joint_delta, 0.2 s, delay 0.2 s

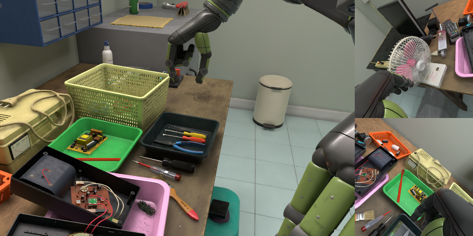R joints 44 106 -34 122 80 -70 63, 376 -456 215, 3 13 -99, 82 -56 -5, 20, tips 15 22 125, 16 70 125, 6 43 74, -10 40 66, -21 39 60. L joints 107 12 -89 92 -110 88 -99, 510 -37 244, 0 0 -100, -100 0 0, 96, tips 15 12 123, 21 -106 124, 4 -106 125, -13 -107 122, -28 -104 102. Torso joints 305. Camera 715 37 437, -48 -74 -47, -85 53 4

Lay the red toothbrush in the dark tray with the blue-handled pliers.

R452312581404351336632485t501512498i501488498m500500497r500500497l500501497 L500499500499500500500500
